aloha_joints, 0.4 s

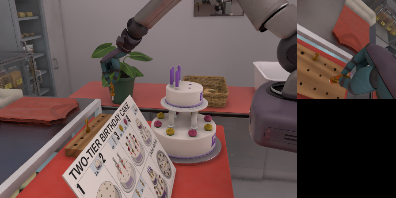R joints 16 48 2 78 34 23 -51, 700 -105 247, 0 0 -100, 99 15 0, 0, tips 15 37 124, 16 55 125, 6 45 63, -10 41 57, -22 41 52. Torso joints 866. Base. Camera 107 727 539, 43 -83 -35, -89 -45 -2
[0.271, 0.831, 0.028, 1.355, 0.590, 0.409, -0.890, 0.00, 0.015, 0.037, 0.124, 0.016, 0.055, 0.125, 0.006, 0.045, 0.063, -0.010, 0.041, 0.057, -0.022, 0.041, 0.052, 0.866, 0.000, 0.000, 0.000]

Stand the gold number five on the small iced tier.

[0.362, 0.523, 0.021, 1.600, 0.609, 0.522, -0.963, 0.00, 0.016, 0.048, 0.121, 0.018, 0.045, 0.121, 0.006, 0.045, 0.063, -0.010, 0.043, 0.056, -0.022, 0.042, 0.050, 0.867, 0.000, 0.000, 0.000]
